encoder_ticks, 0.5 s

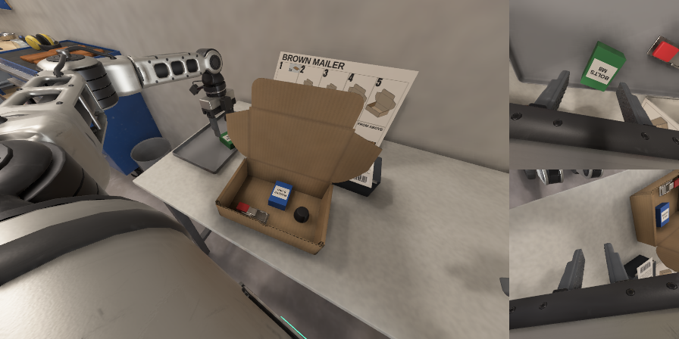R joints 66 80 -58 125 -67 79 -139, 330 -225 1011, -2 49 -87, -5 87 49, 30. L joints 87 68 -92 76 98 -84 -84, 466 441 927, -1 -14 -99, 100 -1 -1, 70. Torso joints 413. Base. Head 36 48. Camera 104 46 1285, 54 39 -74, 59 -81 0
2794,2959,1386,3475,1288,2945,463,30,3035,2819,1003,2909,3167,1088,1096,70,413,0,0,2048,2458,2594

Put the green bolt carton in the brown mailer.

2794,2959,1386,3475,1288,2945,462,30,2998,2778,1003,2851,3165,1107,956,70,413,0,0,2048,2459,2593
